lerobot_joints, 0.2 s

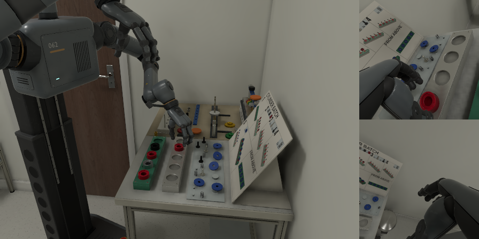R joints 83 65 -40 114 -103 102 -118, 468 -84 489, 0 0 -100, 100 0 0, 96, tips 17 -13 122, 29 106 123, 6 107 125, -18 107 121. L joints 8 69 -51 127 14 -49 59, 454 199 77, -1 -1 -100, -97 25 0, 57, tips 17 -10 124, 27 -83 125, 6 -83 125, -13 -40 66. Torso joints 790. Base. Camera 907 -680 645, -41 80 -43, 89 46 0
{"right_j1.pos": 83.2, "right_j2.pos": 65.2, "right_j3.pos": -39.8, "right_j4.pos": 114.1, "right_j5.pos": -103.0, "right_j6.pos": 101.9, "right_j7.pos": -118.1, "right_grip.pos": 100, "right_thumb_x.pos": 16.8, "right_thumb_y.pos": -12.7, "right_thumb_z.pos": 121.9, "right_index_x.pos": 29.1, "right_index_y.pos": 106.0, "right_index_z.pos": 123.5, "right_middle_x.pos": 5.6, "right_middle_y.pos": 107.0, "right_middle_z.pos": 124.6, "right_ring_x.pos": -18.0, "right_ring_y.pos": 106.8, "right_ring_z.pos": 121.1, "left_j1.pos": 8.3, "left_j2.pos": 68.7, "left_j3.pos": -50.8, "left_j4.pos": 127.3, "left_j5.pos": 13.8, "left_j6.pos": -49.4, "left_j7.pos": 59.5, "left_grip.pos": 59, "left_thumb_x.pos": 16.6, "left_thumb_y.pos": -9.9, "left_thumb_z.pos": 123.8, "left_index_x.pos": 26.8, "left_index_y.pos": -82.9, "left_index_z.pos": 125.0, "left_middle_x.pos": 5.6, "left_middle_y.pos": -83.2, "left_middle_z.pos": 124.9, "left_ring_x.pos": -13.1, "left_ring_y.pos": -40.1, "left_ring_z.pos": 66.4, "t1.pos": 789.9, "forward.pos": 0.0, "left.pos": 0.0, "turn_left.pos": 0.0}

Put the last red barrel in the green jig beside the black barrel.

{"right_j1.pos": 83.2, "right_j2.pos": 65.3, "right_j3.pos": -39.8, "right_j4.pos": 114.1, "right_j5.pos": -102.9, "right_j6.pos": 101.9, "right_j7.pos": -118.1, "right_grip.pos": 100, "right_thumb_x.pos": 16.8, "right_thumb_y.pos": -12.7, "right_thumb_z.pos": 121.9, "right_index_x.pos": 29.1, "right_index_y.pos": 105.9, "right_index_z.pos": 123.5, "right_middle_x.pos": 5.6, "right_middle_y.pos": 107.0, "right_middle_z.pos": 124.6, "right_ring_x.pos": -18.0, "right_ring_y.pos": 106.8, "right_ring_z.pos": 121.1, "left_j1.pos": 7.4, "left_j2.pos": 66.8, "left_j3.pos": -51.7, "left_j4.pos": 124.7, "left_j5.pos": 11.6, "left_j6.pos": -47.9, "left_j7.pos": 59.4, "left_grip.pos": 59, "left_thumb_x.pos": 16.8, "left_thumb_y.pos": -9.4, "left_thumb_z.pos": 123.9, "left_index_x.pos": 27.0, "left_index_y.pos": -83.1, "left_index_z.pos": 125.0, "left_middle_x.pos": 5.6, "left_middle_y.pos": -83.3, "left_middle_z.pos": 124.8, "left_ring_x.pos": -13.3, "left_ring_y.pos": -40.1, "left_ring_z.pos": 66.0, "t1.pos": 789.9, "forward.pos": -0.2, "left.pos": 0.0, "turn_left.pos": 0.0}
